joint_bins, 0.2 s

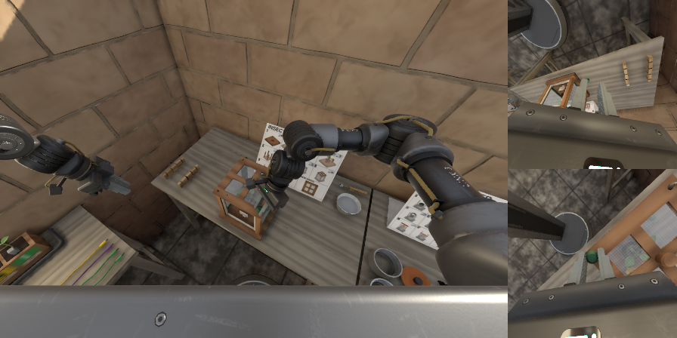R joints 79 18 -91 115 -70 -2 64, 378 -21 283, -19 33 -93, 87 50 0, 21. L joints 109 76 -119 112 -62 9 -119, 434 445 329, 13 -29 -95, 91 42 0, 20. Torso joints 941. Base. Head 0 52. Camera 125 1 830, 62 0 -79, 0 -100 0

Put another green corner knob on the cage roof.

126 128 127 127 129 127 126 20 128 128 128 128 128 128 128 47 128 128 128 128 128 128
